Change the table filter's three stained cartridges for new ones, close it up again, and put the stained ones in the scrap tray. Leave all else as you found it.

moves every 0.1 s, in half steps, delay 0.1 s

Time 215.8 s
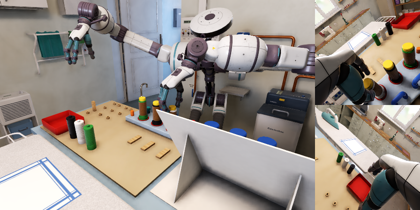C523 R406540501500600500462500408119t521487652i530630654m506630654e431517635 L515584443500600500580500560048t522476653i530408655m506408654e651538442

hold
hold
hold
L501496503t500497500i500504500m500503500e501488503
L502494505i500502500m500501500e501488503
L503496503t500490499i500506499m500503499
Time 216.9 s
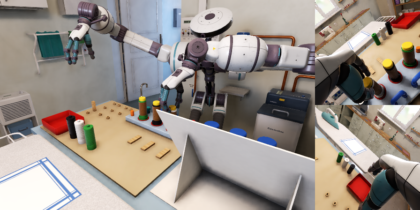C523 R406540501500600500462500408119t521487652i530630654m506630654e431517635 L515584444499600500580500560035t522468653i530415654m506412654e651538443

Lt500498500i500502500m500501500
Lm500502500
Lt500496499i500503499
Li500503500m500502500
Lt500498500
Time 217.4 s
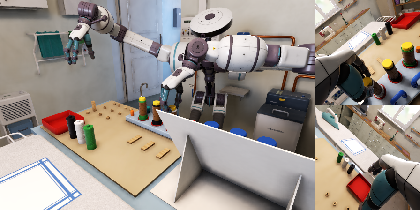C523 R406540501500600500462500408119t521487652i530630654m506630654e431517635 L515584444499600500580500560028t522465652i530418654m506415654e651538443

Lt500497500i500503500
Lt500496500i500504499m500502500
Lt500494499i500505499m500503500
Lt500493499i500506499
L500500500t501492498i500507498m500503499
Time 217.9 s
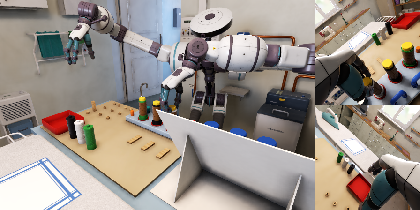C523 R406540501500600500462500408119t521487652i530630654m506630654e431517635 L515584444499600500580500560026t522464653i530419654m506417654e651538443

L500498500t501490498i500508498m500503499
L500496500t501489497i499509498
L500494500t501489497m500503499
L500492500t501488497i499509498m500504499
L500494500t502487497i500510497
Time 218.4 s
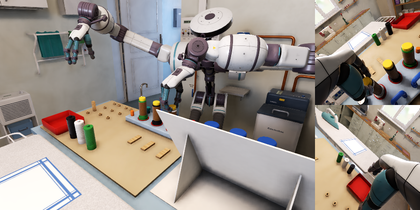C523 R406540501500600500462500408119t521487652i530630654m506630654e431517635 L515583444500600500580500560023t521462653i530420654m506418654e651537443

L500494500t502486497i500511497m500505499
Lt502485496i500512497
L500498500t502484496i499512497m500505499
Lt502483495i499513496m501506498
Lt502482495
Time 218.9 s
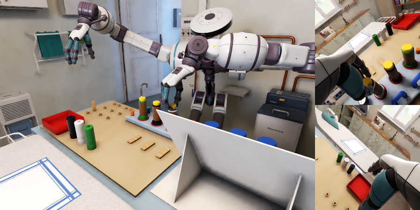C523 R406540501500600500462500408119t521487652i530630654m506630654e431517635 L515582444500600500580500560022t521462653i530420655m505419654e651537443

Lt503481494i500514496
Rt500501501i500499501m500498500 L500498500t503480494
R505502498t500505501i500495501m500495500 L500494500
R512502492t500508501i500492501m500492500 L500486500
R525504487t500509501i500491500m500490500 L500474500
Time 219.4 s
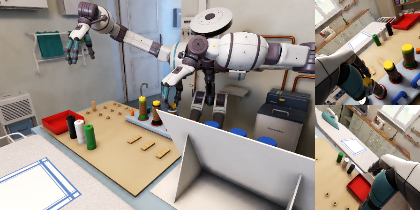C523 R407540501500600500461500408118t521489652i530627655m506628654e431516635 L515581444500600500580500560022t522462653i531421655m506419654e651537443

R538508481t500510500i500495498m500489500 L502462501
R555512473t500510500i500497498m500489500 L508460497
R568514468t500511500i500496499m500489500 L515464491500504500500e515484506
R574516458t500511500i500493500m500489500 L531474478500514500500e536498507
R577514450t500511500i500490500m500489500 L550484465500522500500e555512508
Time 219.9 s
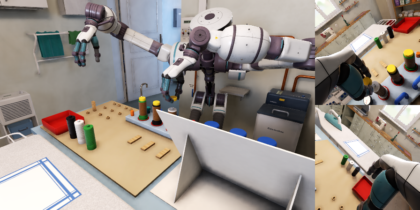C523 R419543495500600500461500408088t522504653i530615655m506611654e433511632 L517572443500600500581500559022t522462653i531421655m506419654e653533444

R585512449t500511500i500490500m500489500 L564492456500528500500t503479494i499515495m500507498
R587514452t500508500i500490500m500495500 L570498452500534500500t503478493i499516495
R586516456t500502500i500495500m500496500 L573500450502534501500
R583520457t500502500i500495500 L573498450503534499500e562530513
R582522459i500498500 L571500450501534498500e553526514
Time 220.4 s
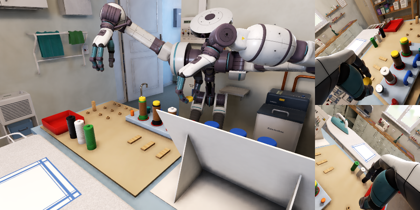C523 R441547482499600501461500408061t522518653i530600655m506598655e438497621 L534570432499600500594501535021t522462653i530421655m506420654e670540446

R582518461t501514498i500490499m500495499 L570498447500534500500
R580518460t500501500i500498500m500499500 L573500446501534498500
R580514455m500501500 L574494449500534500500e530518511
R581520458 L569496451503532499500e523516507
R584520460e523474436 L561496452501528498500e512512503
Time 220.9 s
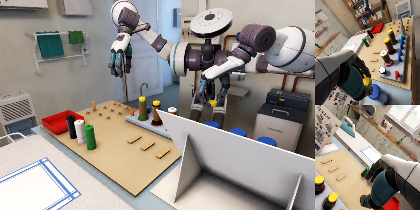C523 R464552470500600501461500408052t522522653i530595655m506595654e445483606 L553569418499600500600501503021t522462653i530421655m506420654e682548450

R581522456e498498428 L548502464501524498500e504512502
R580514449e494506422 L535496474500518500500
R578522455e492522416 L524504484501512498500
R581516456e487530417 L515498489499508497500
R582514459e490534415
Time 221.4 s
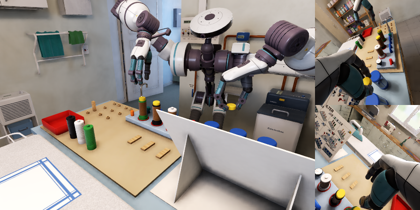C523 R486557458499600500461500408056t521520653i530596655m506597654e447482586 L566569409499600500599501483021t522462653i530421655m506420654e684551451

R582516461e501528416 L502500501501500498500
R579520462e505528417
R571524465e502534418
R555530473e498540432
R539532480e497538446
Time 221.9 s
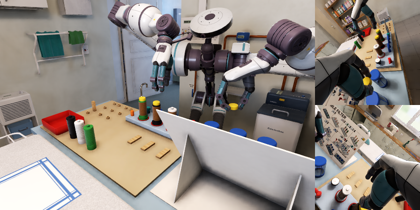C523 R508562447499600500461500408056t521520653i530596655m506597654e447490562 L567569408500600500598500481021t522462653i530421655m506420654e684550450

R527534488e499526461
R519532491e505512474
R514536493e502514479
R509540495e491532479
R503544497e481544477
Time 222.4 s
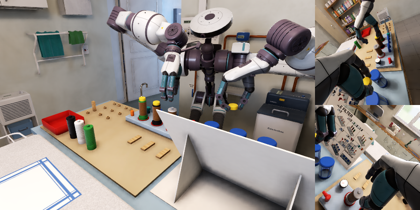C523 R516571443500600500461500408056t521520653i530596655m506597654e448497552 L567569408500600500598500481021t522462653i530421655m506420654e684550450

R499548497e484540480 L498500499
R498548499e491526485
R499550502e494522489 Lt504479493
R502546501e497518488
R503542499e499516487
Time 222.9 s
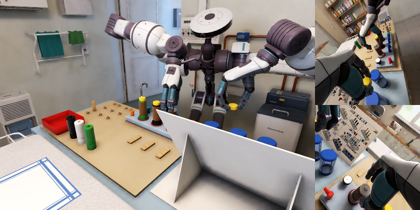C523 R516584443500600500461500408056t521520653i530596655m506597654e444506547 L567569408500600500598500481021t522462653i530421655m506420654e684550450

R501528498e499510491
R500518500e498508495
R499508502
hold
hold
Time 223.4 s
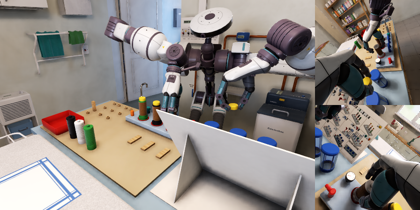C523 R516591443500600500462500408056t521520653i530596655m506597654e444508545 L567569408500600500598500481021t522462653i530421655m506420654e684550450

hold
Rt500504500i500496500m500497500
Rt500505500i500495500m500495500
Rt500505500i500495500
Rt500504500i500495500m500495500
Rt500504500i500495500m500495500
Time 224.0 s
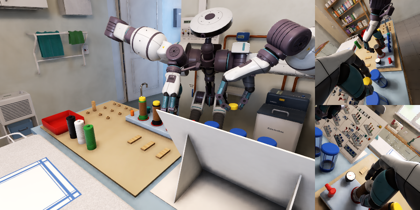C523 R516591443500600500462500408046t522525653i530591655m506592654e444508545 L567569408500600500598500481021t522462653i530421655m506420654e684550450

Rt500504500i500495500m500495500
Rt500504500i500495500m500495500
Rt500504500i500495500m500495500
Rt500504500i500495500m500495500
Rt499500500i500498500m500495500
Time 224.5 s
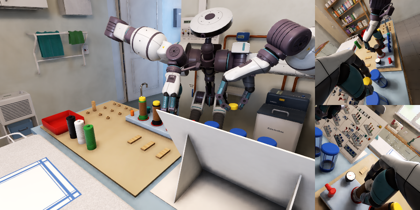C523 R516591443500600500462500408033t522530653i530583655m506584654e444508545 L567569408500600500598500481021t522462653i530421655m506420654e684550450

Rt500497500i500506500m500506500
R502498501t500493500i500512500m500512500
Rt500490499i500514499m500516499
R501496498t500492500i500508500m500509500
R499494497t500496500i500503500m500503500
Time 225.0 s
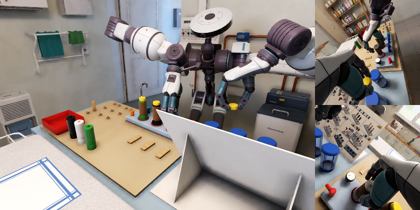C523 R516591443500600500462500408053t521522653i530595654m506596654e444508545 L567569408500600500598500481021t522462653i530421655m506420654e684550450

R500494500
R499496502
R499494502
R500494500
hold
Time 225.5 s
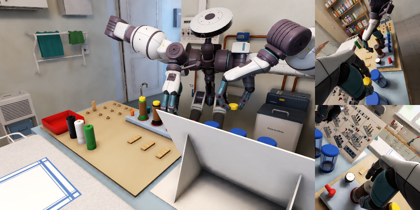C523 R516589443500600500462500408057t521519653i530597655m506597654e444508545 L567569408500600500598500481021t522462653i530421655m506420654e684550450

R498500499
R498500499
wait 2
Rt500505500i500496500m500497500
Rt500507500i500495500m500495500
Ri500494500
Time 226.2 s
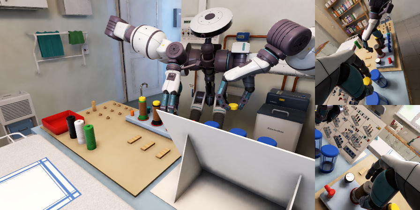C523 R516589443500600500462500408055t521520653i530596655m506596654e444507546 L567569408500600500598500481021t522462653i530421655m506420654e684550450

Rt500505500i500494500m500495500
Rt500504500i500494500m500495500
Rt500504500i500494500
Rt500504500i500494500m500496500 Lt502479493m501507497
Rt500504500i500494500m500496500
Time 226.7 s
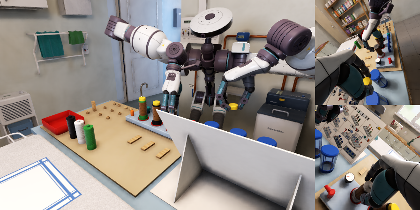C523 R516589443500600500462500408038t522529653i530586655m506588654e444507546 L567569408500600500598500481021t522462653i530421655m506420654e684550450

Rt500505500i500494500m500496500
Rt500500499i500499499m500496500
Ri500500499m500496500
R500500500m500496500
R500496500t500502500i500499500m500501500
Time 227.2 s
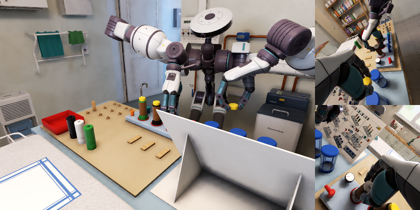C523 R516589443500600500462500408033t521529653i530583655m506582654e444507546 L567569408500600500598500481021t522462653i530421655m506420654e684550450

R500494500t501512498i500493499m500499499
R500494500t501519496i500489497m500496498
R500494500t501518496i500488497m500494498
R500494500t501517496i500488497m500493498
R500494500t502517496m500494498
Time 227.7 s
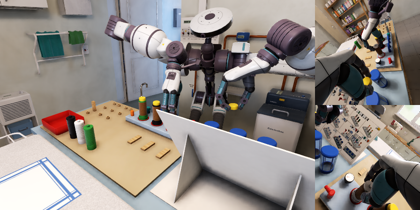C523 R516588443500600500462500408029t521532653i530582654m506582654e444507546 L567569408500600500598500481021t522462653i530421655m506420654e684550450

R500494500
Rt502520495i499487496m500494498
R500496500t502523494i499485495m501493497
Rt503525493i499483495m501492497
hold
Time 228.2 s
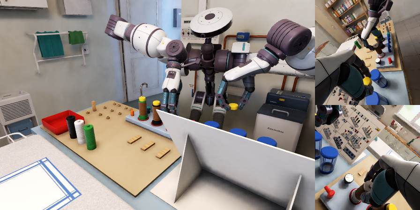C523 R516587443500600500462500408029t521532653i530581654m506581654e444506546 L567569408500600500598500481021t522462653i530421655m506420654e684550450

hold
R500494500
R499486502
R502476501
R502468501
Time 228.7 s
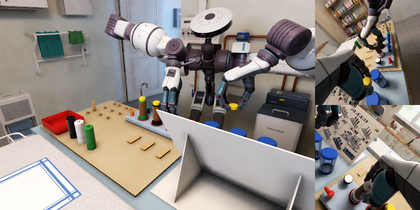C523 R516585443500600500461500408029t521532653i530581654m506581654e445506547 L567569408500600500598500481021t522462653i530421655m506420654e684550450

R499466497
R495470496e500496506
R488476486
R480480476
R468486463
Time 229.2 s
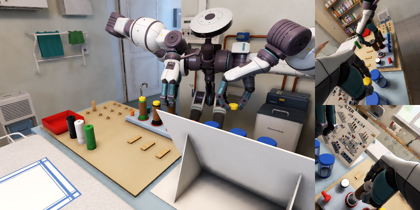C523 R514577441500600500462500408029t521532653i530581655m506581654e445503548 L567569408500600500598500481021t522462653i530421655m506420654e684550450

R458492456
R450496455e493516495 Li498517494
R448496459e491518496
R448496469e490516502
R449496483497502501500
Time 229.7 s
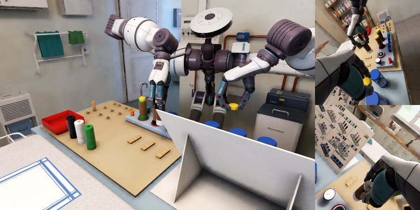C523 R502575429500600501462501408029t521532653i530581655m506581654e444506547 L567569408500600500598500481022t522462653i529421654m506420654e684550450

R442498497497504501500
R433496509500506500500
R423498524500508500500
R416500534500508500500e463520556
R415502538500506500500e462526560
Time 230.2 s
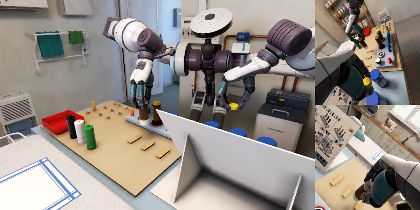C523 R484574431500600500457500410029t521532653i530581655m506581654e439509555 L567569408500600500598500481022t522462653i529421654m506420654e684550450

R415502538500506500500e466524560
R418500539499508502500e471520559
R420496540499508502500e473518558
R418496539500506500500e476520557
R415498538502508501500e479522556
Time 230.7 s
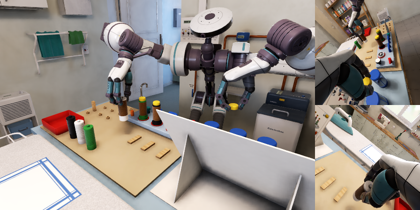C523 R461574442500600499451499413029t521532653i530581655m506581654e430515571 L567569408500600500598500481022t522462653i529421654m506420654e684550450

R413500537502508501500
R414498535500506500500
R416498534500506500500
R420500536502508501500
R421500538502508501500e486526544
